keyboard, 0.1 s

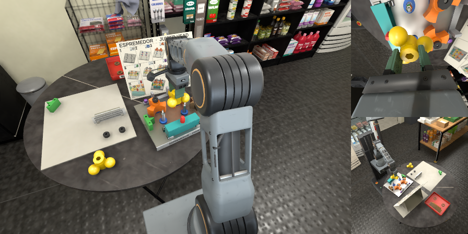R 4 462 549, 0 100 0, -48 0 88, 40. Base. Head -20 49. Camera 665, 0 75 66, 100 0 0

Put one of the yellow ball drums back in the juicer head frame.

> d9 f3 w8 x40
